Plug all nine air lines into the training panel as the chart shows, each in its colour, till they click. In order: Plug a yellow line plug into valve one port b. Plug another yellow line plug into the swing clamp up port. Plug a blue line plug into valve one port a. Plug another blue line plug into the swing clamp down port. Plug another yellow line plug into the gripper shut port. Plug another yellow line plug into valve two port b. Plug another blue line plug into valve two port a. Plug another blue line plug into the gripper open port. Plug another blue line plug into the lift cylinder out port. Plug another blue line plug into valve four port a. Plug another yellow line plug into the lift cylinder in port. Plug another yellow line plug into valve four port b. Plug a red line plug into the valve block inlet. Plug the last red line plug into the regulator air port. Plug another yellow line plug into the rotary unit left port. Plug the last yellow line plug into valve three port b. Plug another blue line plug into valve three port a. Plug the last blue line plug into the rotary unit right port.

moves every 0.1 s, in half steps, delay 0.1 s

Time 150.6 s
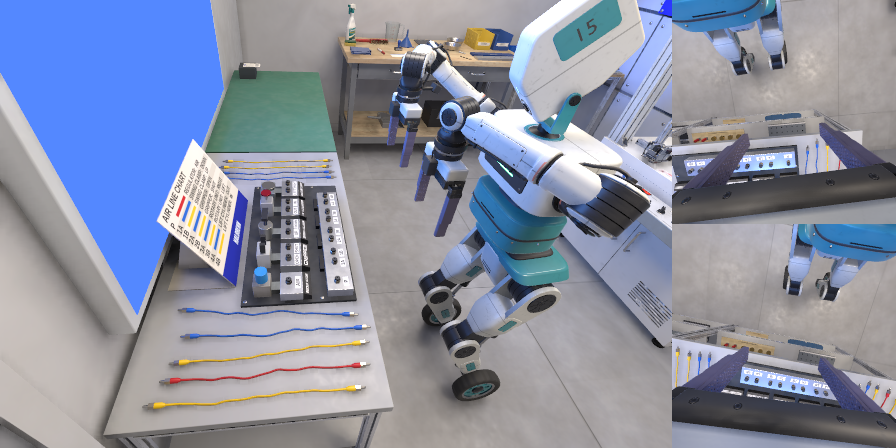C541 R552630487500600500516500401128e581575555 L562631412500600500516500401128e609575355

hold
B500500496
B500500484
B500500469
R500500503 L500500503 B500500455
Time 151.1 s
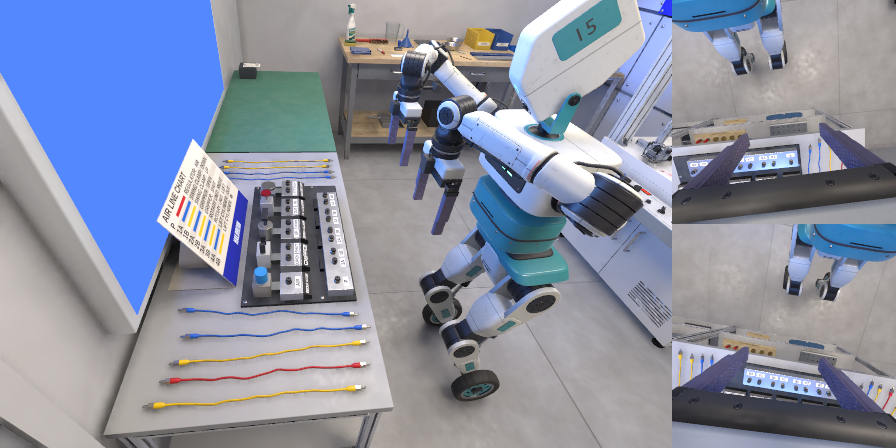C541 R553630489500600500514500401128e582575557 L561631414500600500514500401128e607575356

B500500443
R501500502 L500500503 B500500435
R501500502 B500500431
B500500430
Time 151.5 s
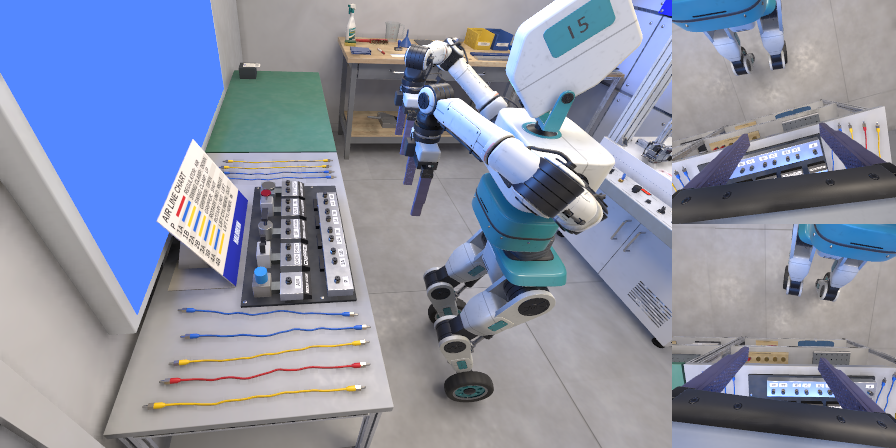C541 R558630506500600500498500400128e599575568 L554631431500600500498500400128e590575366

B500500433
B500500440
B500500450
B500500463
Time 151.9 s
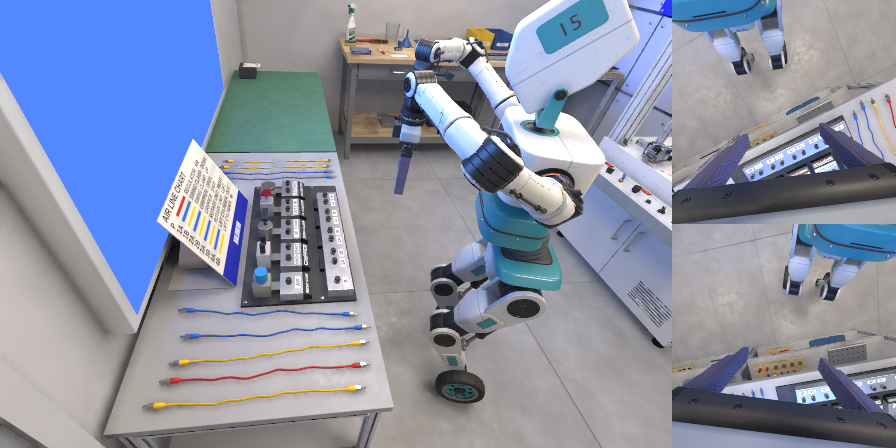C541 R570630528500600500476500403128e622575578 L550631455500600500476500403128e572575382

R499500498 L499500498 B500500478
B502500492
R497500497 L499500496 B511500498
B524500498
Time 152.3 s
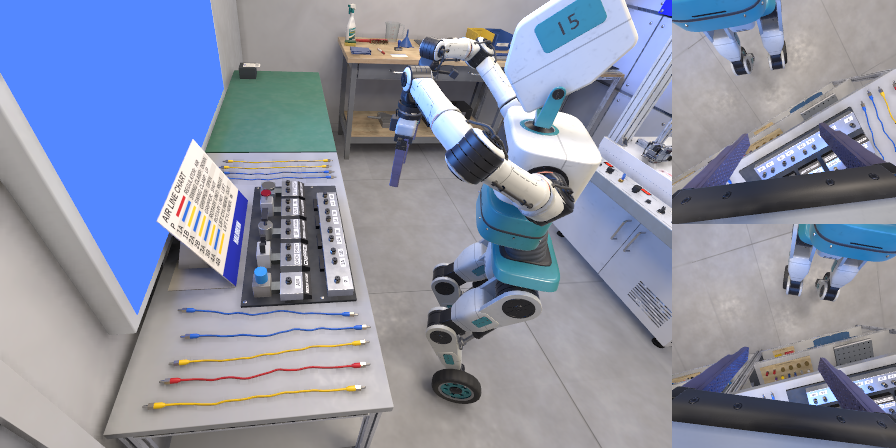C541 R574630533500600500470500405128e630575581 L549631462500600500470500405128e566575389

R496502501 B539500496
B550500494
B556500493
B558499492
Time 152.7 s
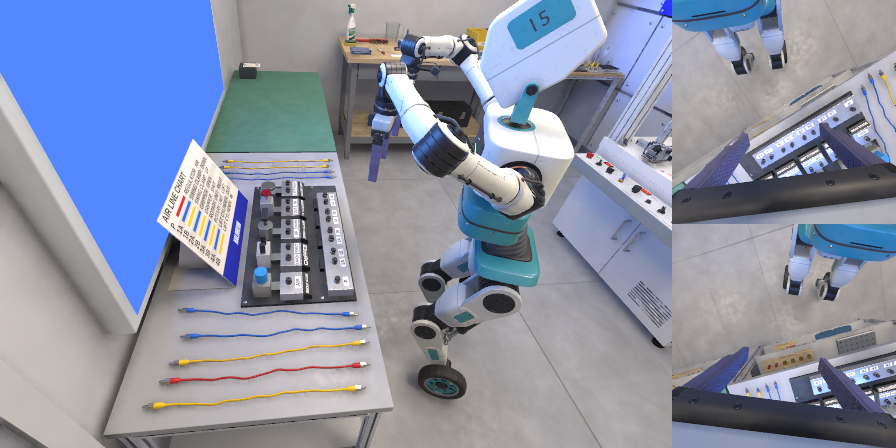C541 R560630538500600500469500405128e617575586 L535631467500600500469500405128e550575394

B555499493
L501500502 B548500494
B537500496
B523500497
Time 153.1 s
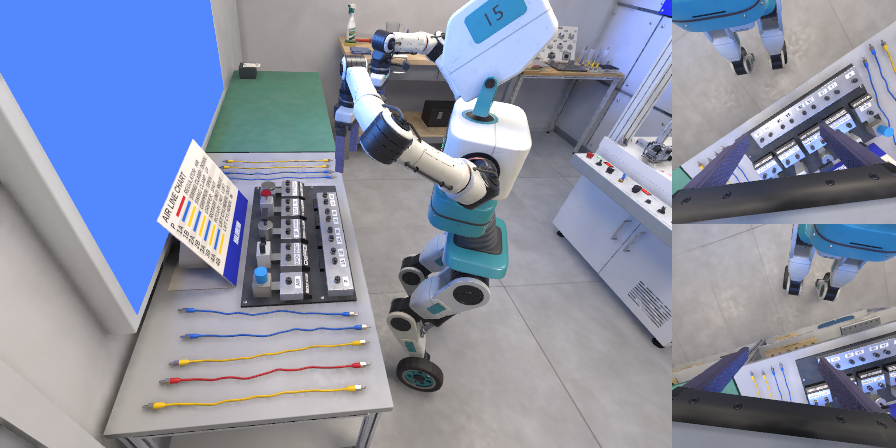C541 R539630548500600500467500406128e597575594 L512632477500600500467500406128e526575404

B508500500
B500500509
B498500524
R499500498 B500500539
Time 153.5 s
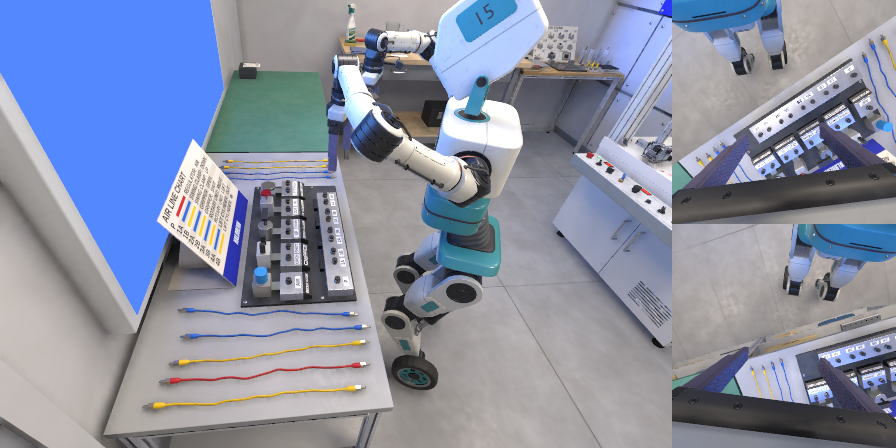C541 R533630548500600500468500405128e590575596 L507631477500600500469500405128e521575406

R496502498 L497502497 B501500552
B501500562
B501500568
B501500570
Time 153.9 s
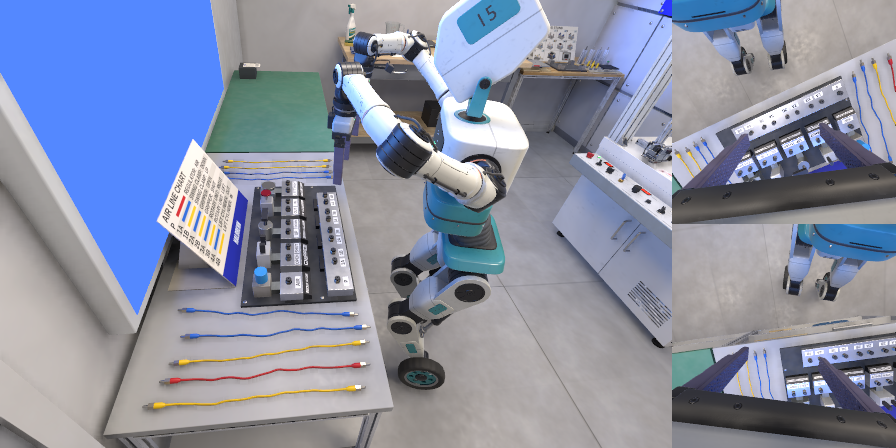C541 R522630533500600500485500401128e573575590 L508631459500600500485500401128e533575392

R499500498 B501500568
L500500500 B501500563
B501500554
R501500502 B501500542
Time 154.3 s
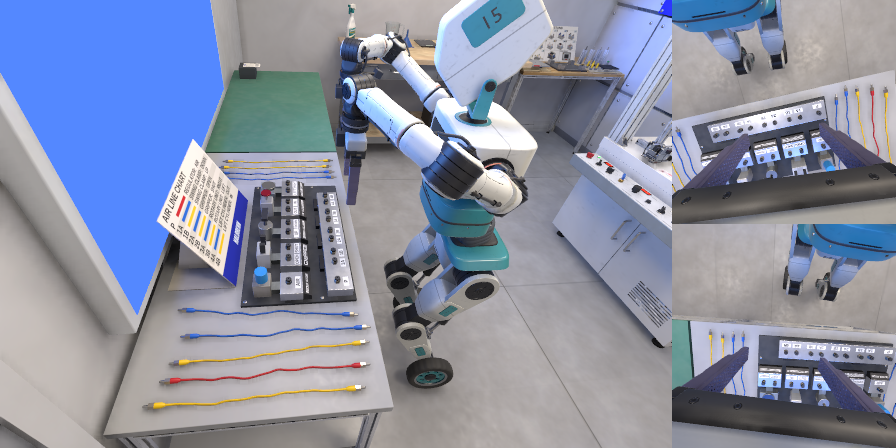C541 R512630513500600500505500400128e550575579 L513631437500600500505500400128e552575376

B500500527
R500500503 L500500503 B500500512
R501500504
hold
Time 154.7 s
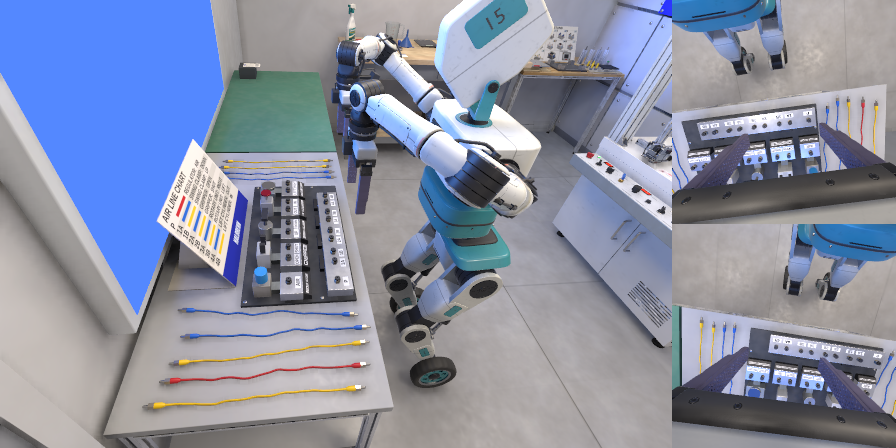C541 R510630505500600500512500401128e541575573 L516631430500600500512500401128e561575371

L498500501
hold
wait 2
R500504500 L500504500
R500516500e500516500 L500516500e500516500
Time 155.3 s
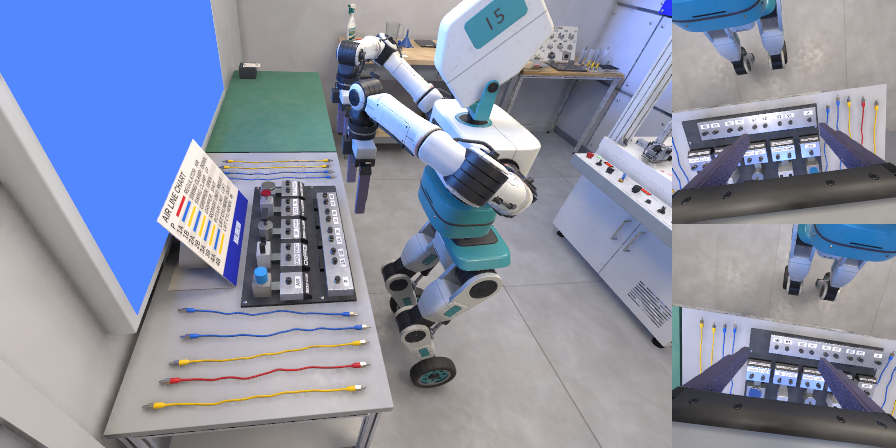C541 R510630506500600500511500401128e541575573 L516631431500600500512500401128e560575371

R500534500e500534500 L500534500e500534500
R500546500e500544500 L500546500e500544500
R500548500e498544501 L500546500e499544498
R500542500e498542501 L500542500e499540498
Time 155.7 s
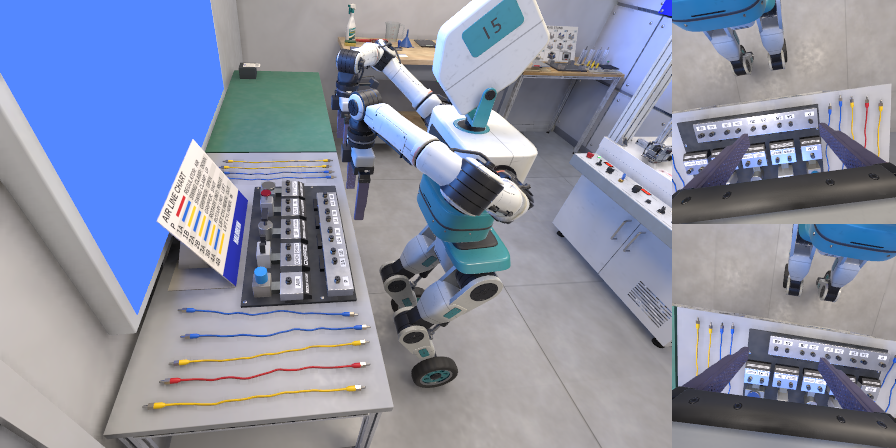C541 R510637506500600500511500401128e541581573 L516638431500600500512500401128e560581371

R500530500e502536499 L500530500e501534502
Re503520497 L500514500e503520503
R500502500
hold
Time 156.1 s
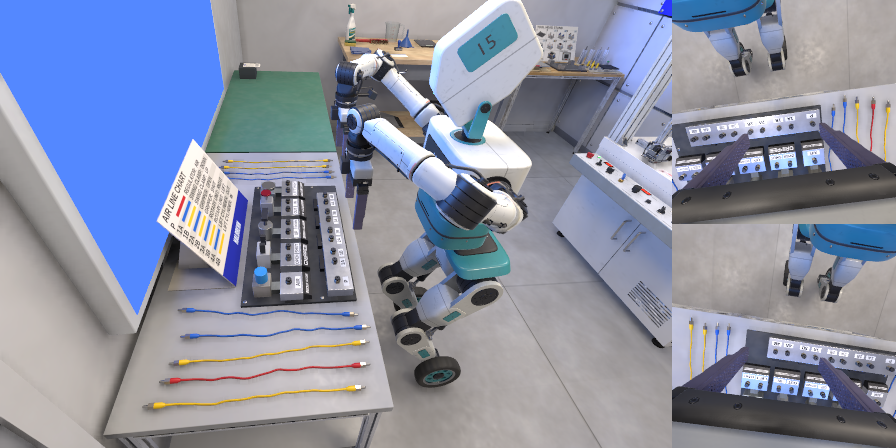C541 R510643506500600500511500401128e541588573 L516645431500600500512500401128e561589371

hold
hold
R494506508490518504460 L502508511503480500460
R487514519481536506460 L505518527505460503460
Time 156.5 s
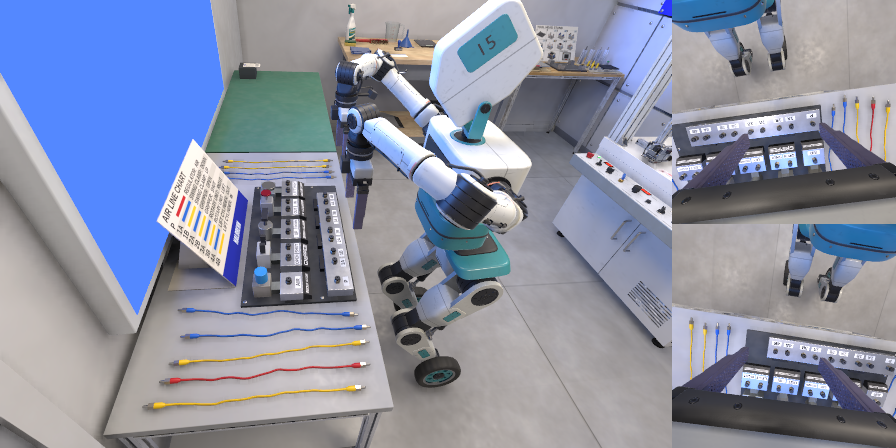C541 R510643506500600500511500401128e541588573 L516645431500600500512500401128e561588371

R482526531471546507460 L507534544509448508460
R482536537464548505460 L508548554515444511500
R486540542463548500460 L512554562519444510460e503498497
R487542543465548496460 L513556569524444509460
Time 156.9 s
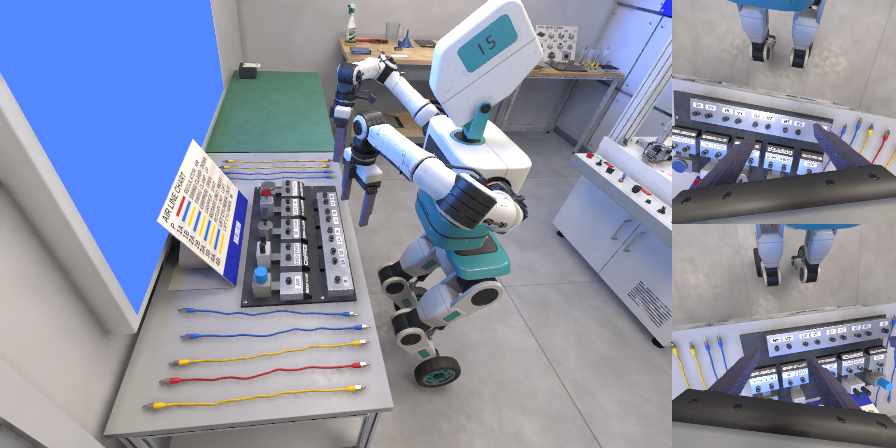C541 R506649512493598481480480404088e549597588 L517652440494600506546508411096e561588371

R488542547465548491460 L514554576528444507460
R493540549467548487460 L515554580531446505469
R495536552470548481468 L515550583535450501500
R498534552473548478500 L514548586539454495500e482508516
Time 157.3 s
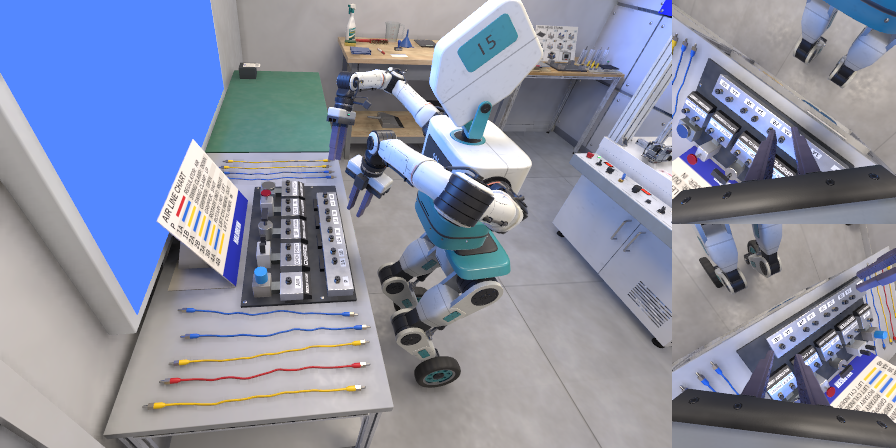C541 R504656521488591461450461423037e562612604 L520662453484597518574524437028e559588373

R499530554478550474500 L514542589542456490500e477510520
R502530557481550472500 L514538592542456484500e472516522
R503526558486552469500 L514534592542458479500e467524526
R505524557491552468500 L511530591544462474500e466530528
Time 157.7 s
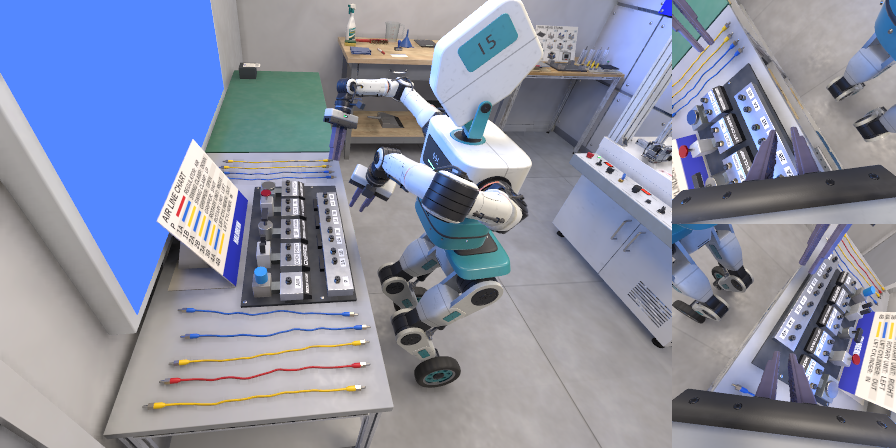C541 R504664534486584448417462460016e574622610 L524673475479589541593531480026e554591378

R505522554496552469500 L510524587541464471500
R505522554499552469500 L509520586540464467500
R504520553502552469500 L506518583538464464500
R504518553505552469500 L506514580536466463500
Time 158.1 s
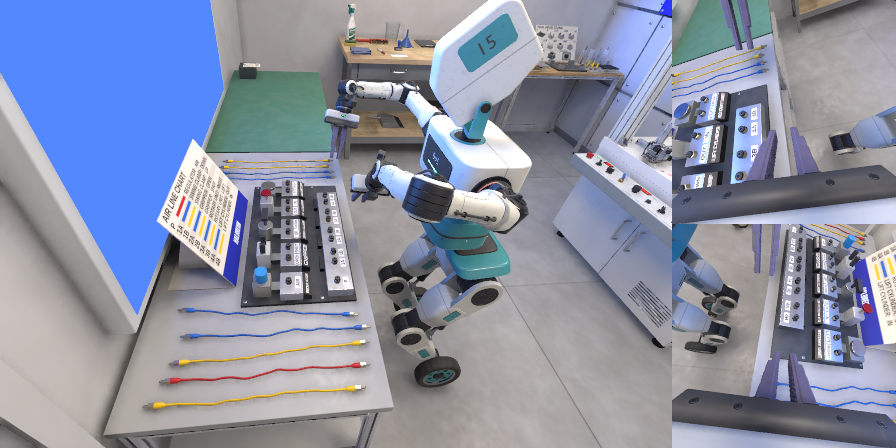C541 R505669546486585450402483499016e581626612 L526679494483578561598511514026e546598384

R502518551509554471500 L504510577534468460500
R503518548510554472500 L501508574532468458500
R501518547512554474500 L501506571530466455500e477592520
R501518547514554474500 L501504568528466454500
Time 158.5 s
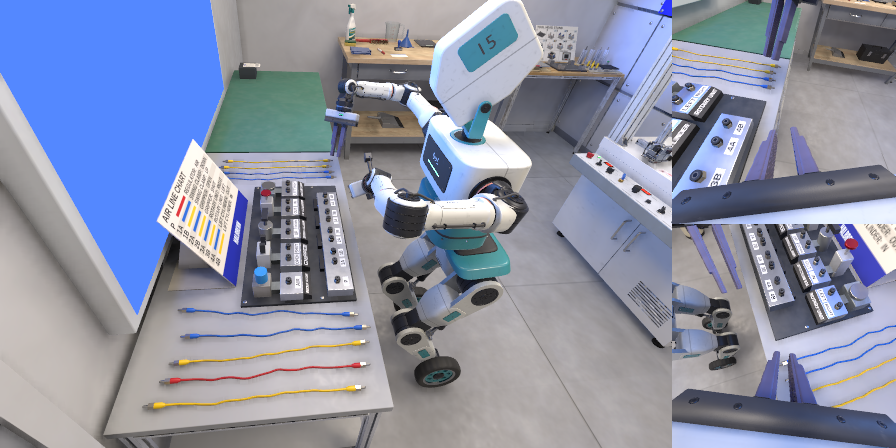C541 R505673557487591460408504538016e583627612 L528682511488565575590475536026e539615389

R500518545516554475500 L502502565526468453500
R499520544517554477500 L499504562521468452500
R499522544518556478500e483486496 L500504561519468452500
R496524544520556483500e481484493 L499502559517468450500
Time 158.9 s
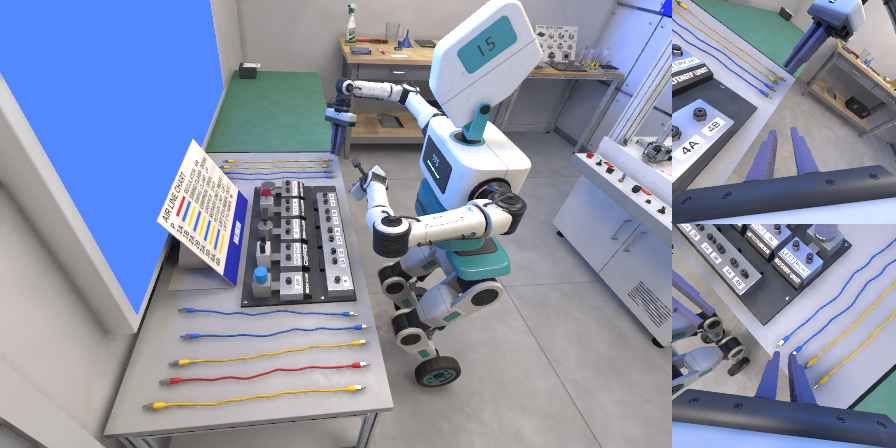C541 R505678567491596475433513573016e580626612 L528683526490554583563439547026e536635395

R494526542521556484500e481484493 L499502557515468450500
R493530538521554484500 L498504555512468450500
R492534531519548488500 L497506551509470455500
R494536524516540491500 L497508542505474466500e510544545
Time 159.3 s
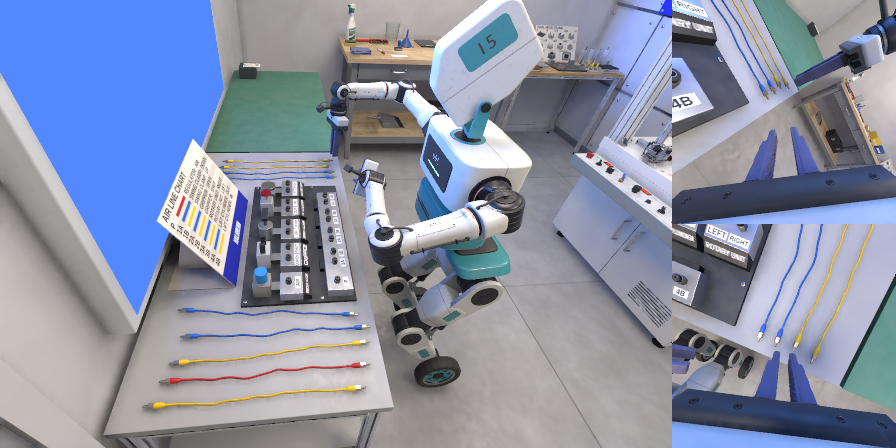C541 R504683576497600492470507595016e576623610 L528683539489549587523417550026e537651405

R498520513509524495500 L498504525503484482500
R501506504
hold
R500500500
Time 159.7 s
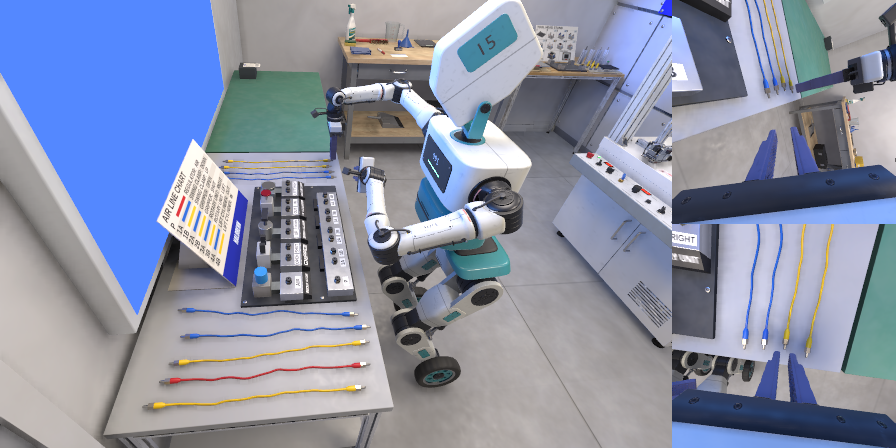C541 R504688580501600500489500599016e572622609 L528684545487549586502413550026e539657411

R500506500
R500530500
R500554500500502500500
R500562500
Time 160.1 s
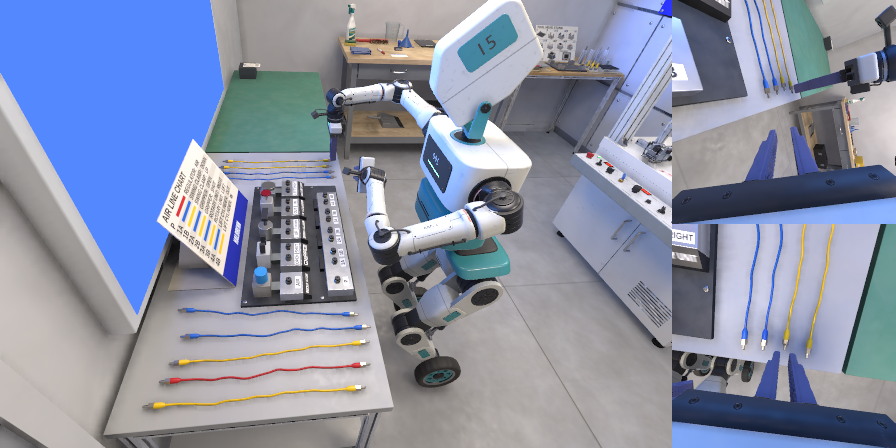C541 R504691580500600500489500599016e572623609 L528684544486549586503413550026e539657411

R500552500
R500530500
R500510500
hold
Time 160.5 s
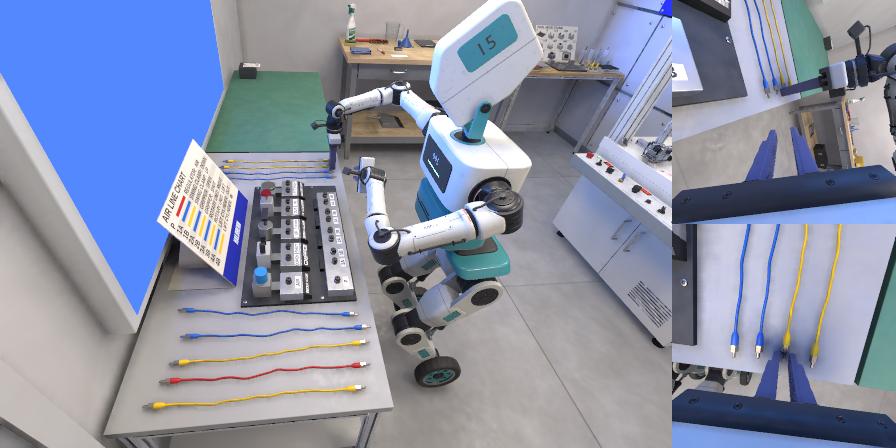C541 R504701580501600500490500599016e572624609 L528684544486549586503413550026e539657411

hold
R500502500
R500500500500500500484
hold
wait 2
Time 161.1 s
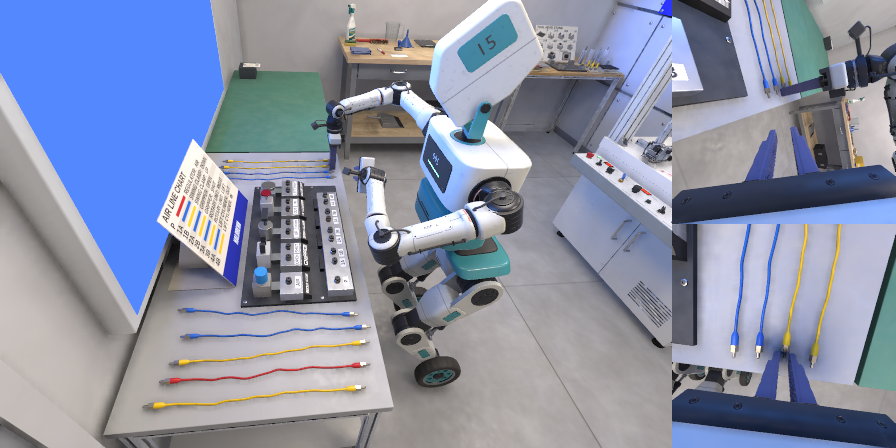C541 R504701580500600500490500600016e572625609 L528684544486549586503413550026e539657411

hold
hold
R504496502499498498500
R530482519493492492500 L500502503
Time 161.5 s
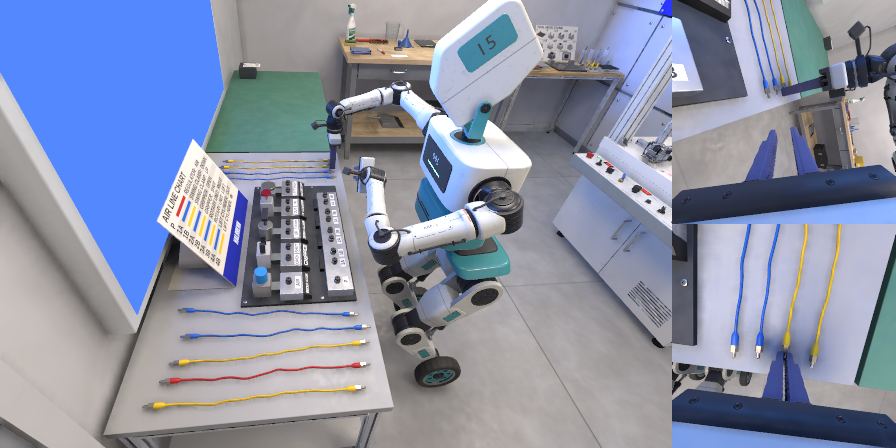C541 R504701580500600500490500599004e572625609 L528684544486549586503413550026e539657411

R557468540485484483500
R567474555479474473500 L501504507
R564490558472468466500 L498504510
R558508550464466465500 L498506513
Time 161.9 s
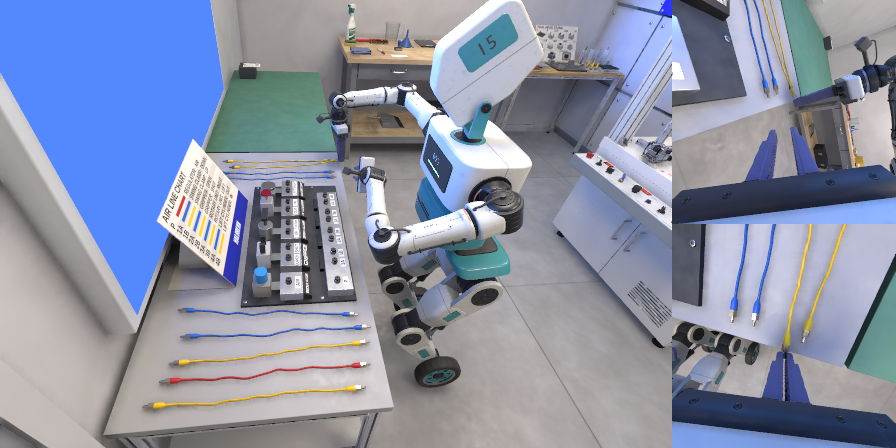C541 R514696587512599491479511597004e578626611 L528685545486549586503413550026e539658412

R550520536458466470500e471492491 L499506514
R543528513454468482500e469496490 L500506516497500500500
R536532492451468493500e476502491 L498508515
R529530466451470508500e499512498 L499508517500500500500
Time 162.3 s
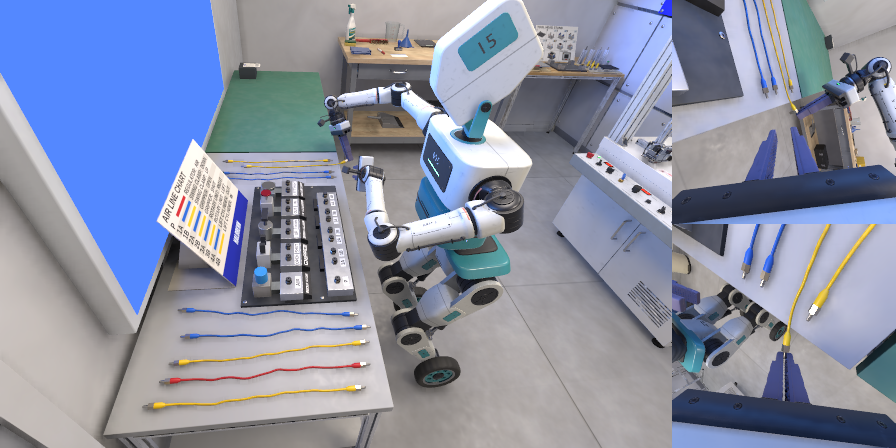C541 R526700594538585465460550577004e573626610 L527686549487550586503414551026e539657415

R522522443453474523500e526514509 L498508515
R516506425462478536500 L499510514
R507488411472484546500 L499510514
R500474412480490547500 L495510512502500499500
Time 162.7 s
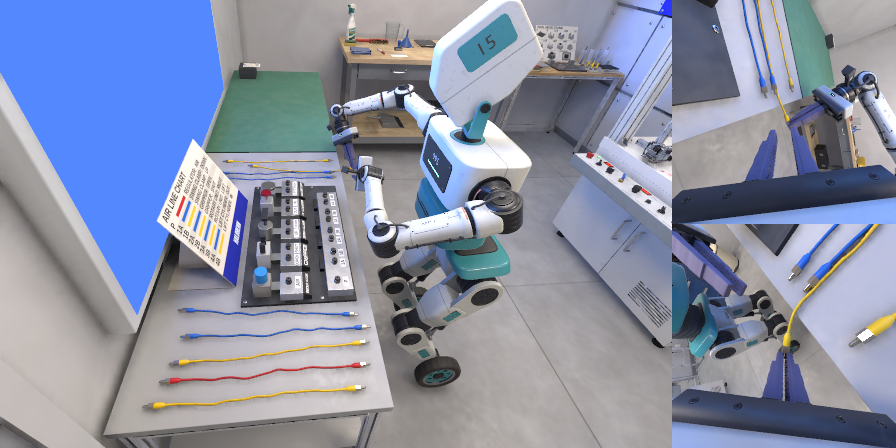C541 R530704581531578446436559549004e578628611 L527688552487549586503414550026e539658419

R495470422488496540500 L496510511
R494478454493500525500e547516502 L498506507
R497490484e516512500 L500502503
hold
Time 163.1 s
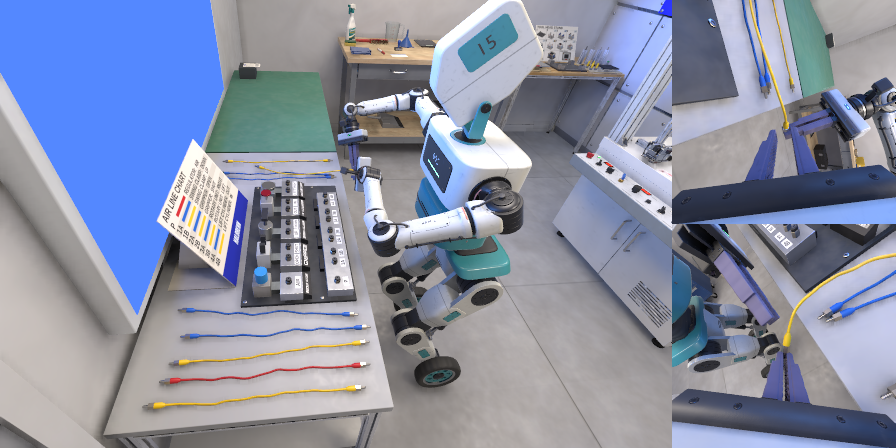C541 R530699568514579441422546543004e594632613 L527690554487549586502413550026e540659421

hold
hold
L500500500500500500506
hold
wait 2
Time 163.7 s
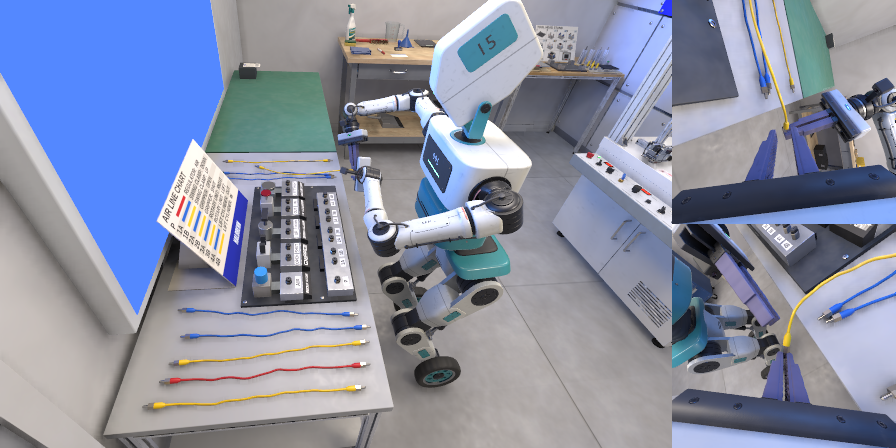C541 R530699568514579440422546543004e594633613 L526690554487549586502413550026e540659421

hold
hold
L500502503
L497508521
L495518539
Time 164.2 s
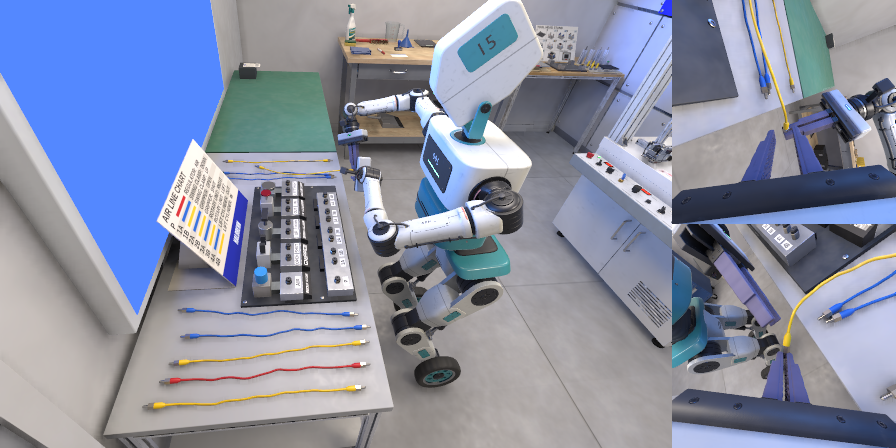C541 R530699568514579440422546543004e594633613 L526690554487549586502413550032e540659421

L496522546
L495522539e507500542
L496512522e503496524
L498502507
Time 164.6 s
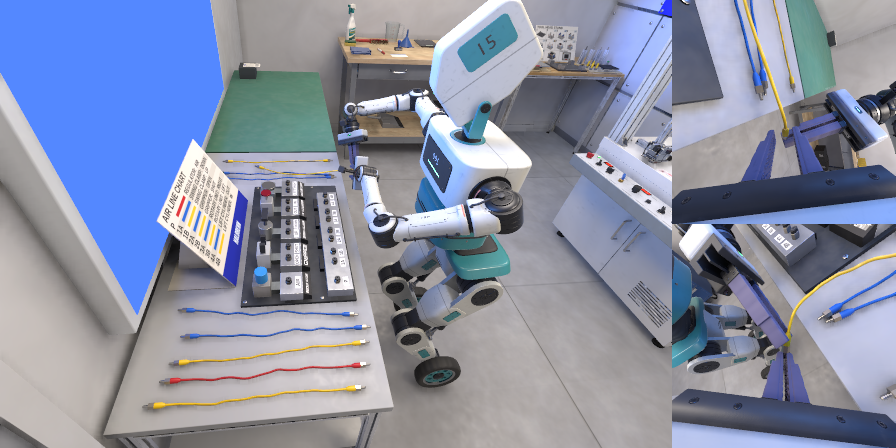C541 R530699568514579440422546543004e594633613 L525695564487549586502413550032e541660430

hold
L500500500500500500468
hold
hold
hold
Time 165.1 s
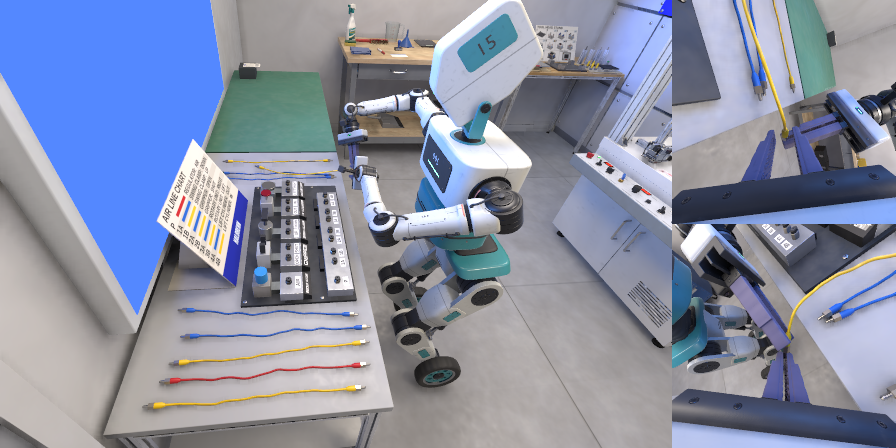C541 R530699568514579440422546543004e594633613 L525695564487549586502413550026e541660431

hold
hold
L500500500
hold
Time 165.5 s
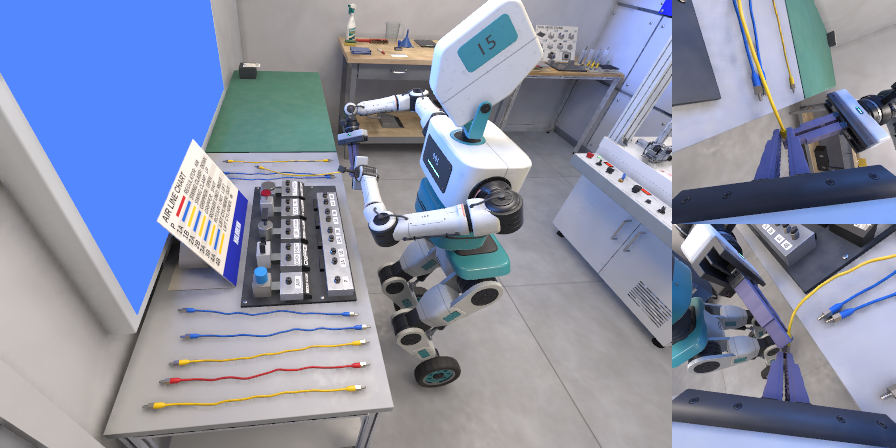C541 R530699568514579440422546543004e594633613 L525695564487549586503413550011e541660431

hold
R500500500500500500514
hold
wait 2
R487488509504492505504
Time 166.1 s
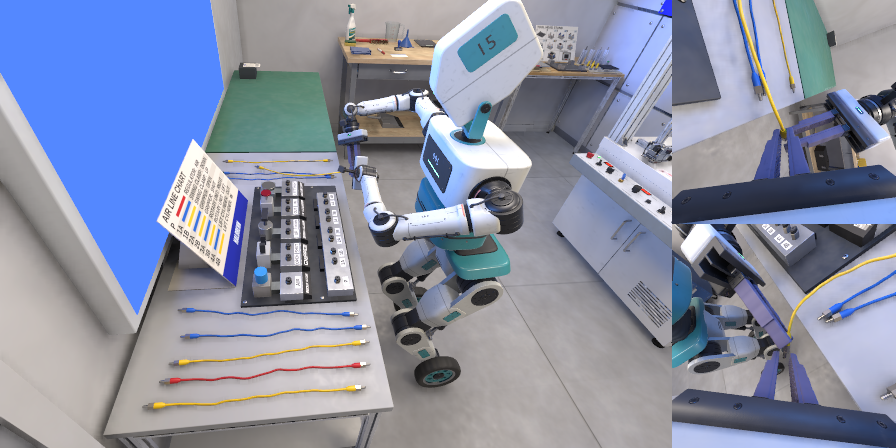C541 R530699568514579440422546543018e594633613 L525695564487549586502413550011e541660431

R460464524515480511500
R437452531523468517500
R422454526530458522500
R415462519532454525500
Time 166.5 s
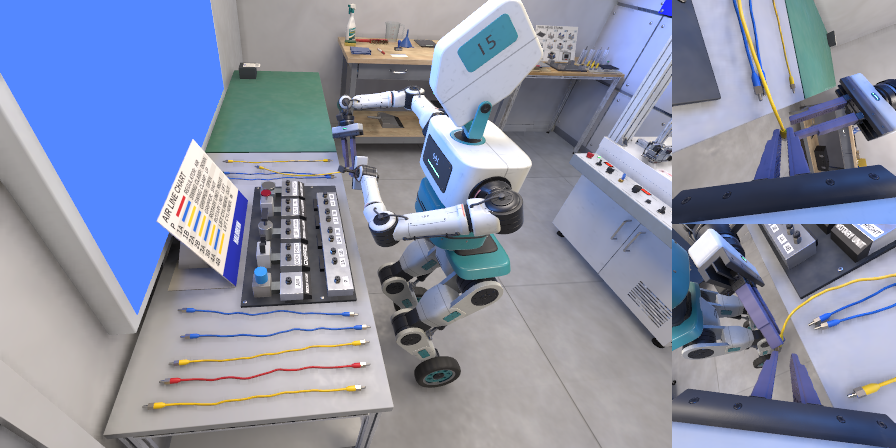C541 R522693572515585450413536535022e587630613 L525695564487549586502413550011e541660431

R414468514534454526500
R413474513534454526500
R413476510534454526500e437464473
R410480507534454526500e442462471
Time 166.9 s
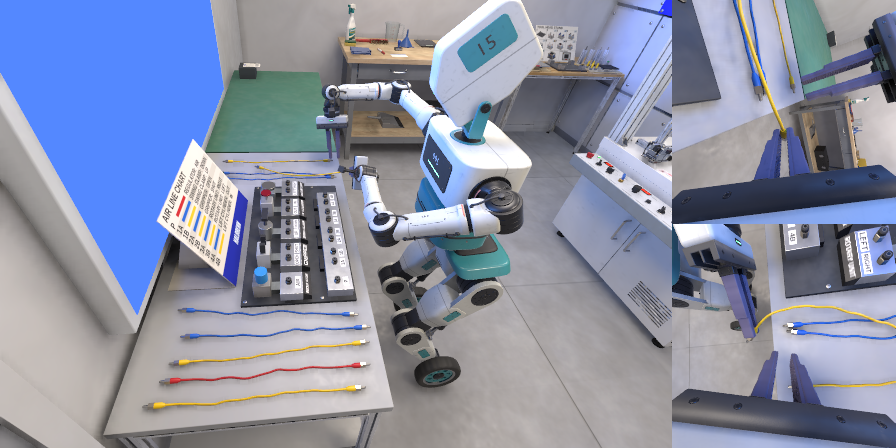C541 R506686575511596474402515512022e569622608 L525695564487549586502413550011e541660431

R407482507535454528500
R405484504535454528500
R402486501534454526500
R394488498534454526500
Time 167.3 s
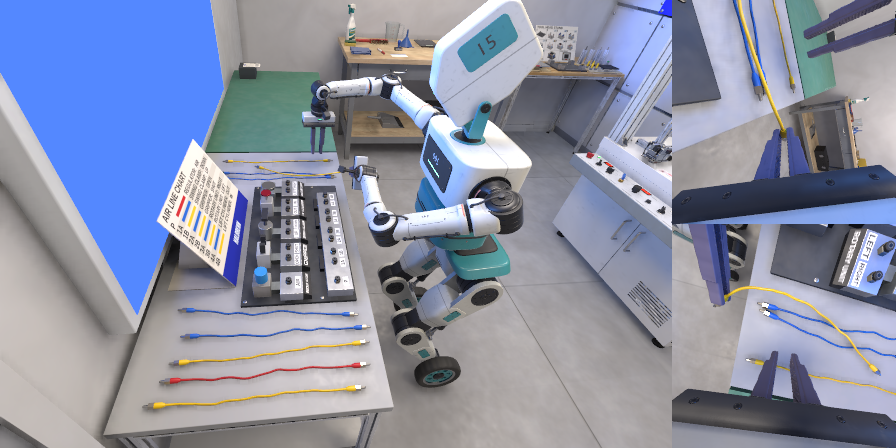C541 R486681577496600501403497478022e557615602 L525695564487549586502413550011e541660431

R387492493534454526500
R380496488534454526500
R376498484535454528500e453492456
R374502481535454528500
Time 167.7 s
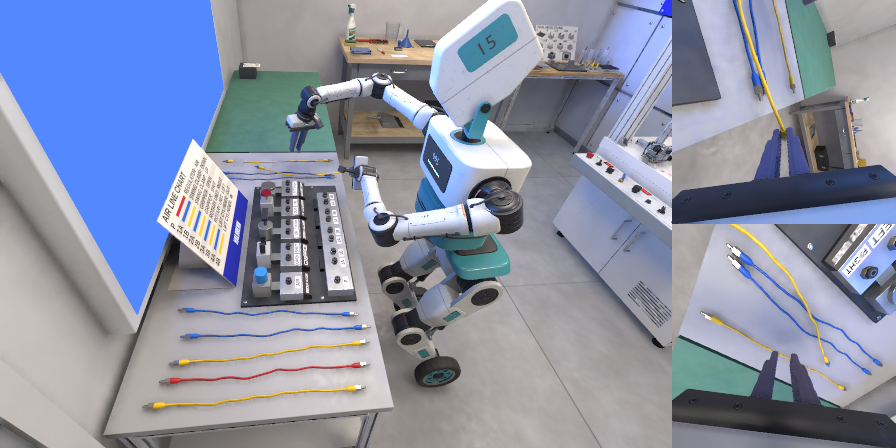C541 R459679575471593523421490440022e546613593 L525695564487549586502413550011e541660431

R375504479534452526500
R391514482531456526500
R413524486527462524500
R444524491520472517500
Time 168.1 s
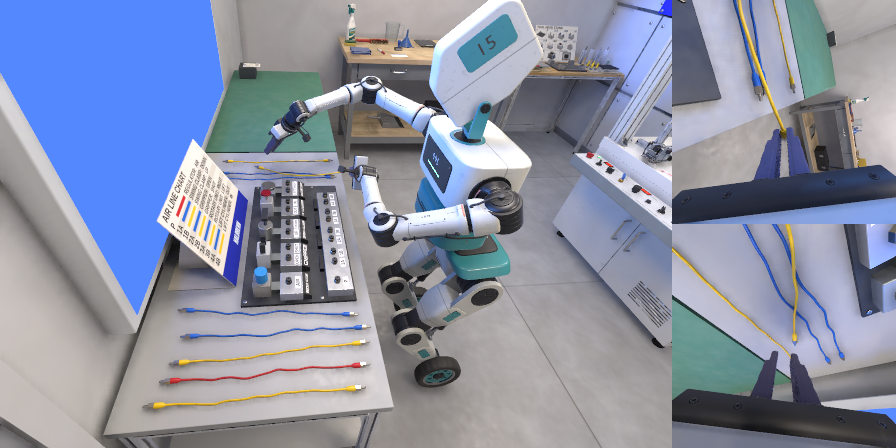C541 R435679571448580530444495417022e536615583 L525695564487549586502413550011e541660431

R476514497
hold
R501502502498500501500
hold
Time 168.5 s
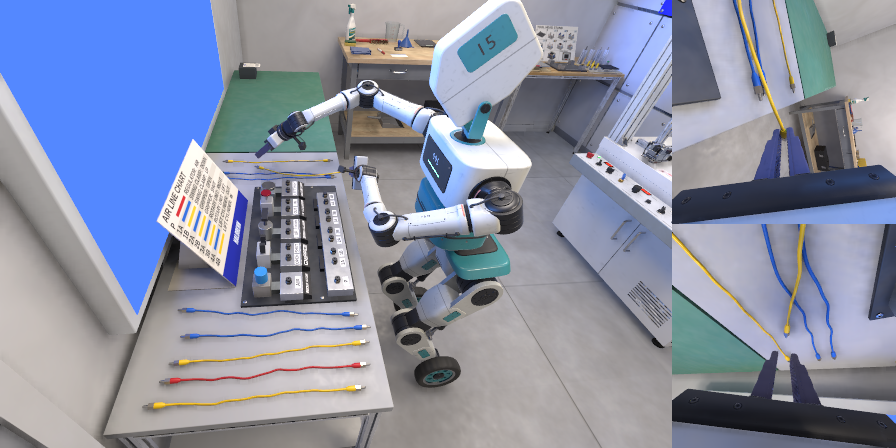C541 R425682569436571529459501409022e534617581 L525695564487549586502413550011e541660431

hold
R497534503500496500500
R494566502500490500500
R494578502
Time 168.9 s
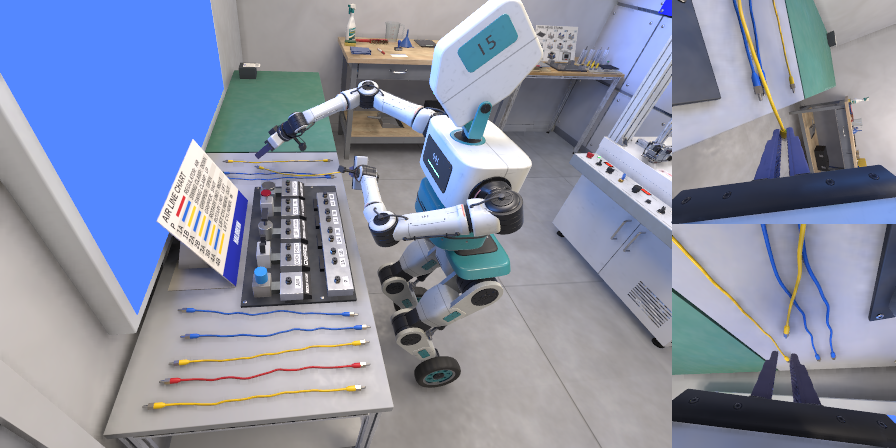C541 R425685569435571528460500408022e534619581 L525695564487549586502413550011e541660431

R498566501
R502540499
R500512500
hold
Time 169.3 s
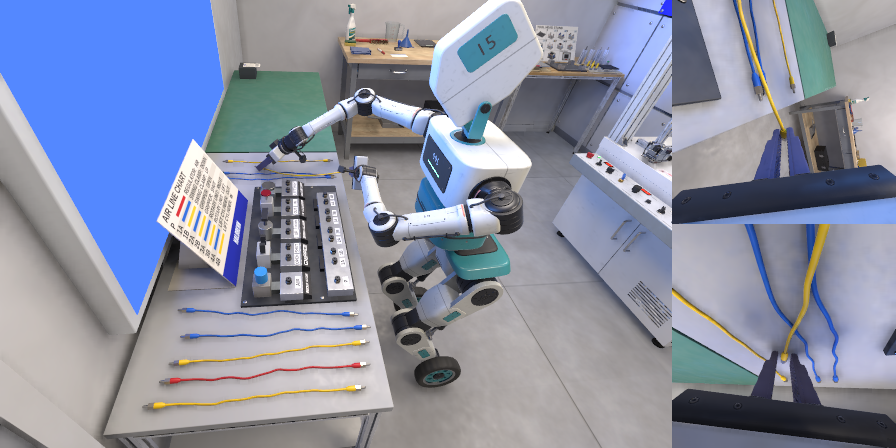C541 R424699570435571526463500407022e533625580 L525695564487549586502413550011e541660431

R500502500500500500493
hold
hold
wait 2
R500502503500500500494
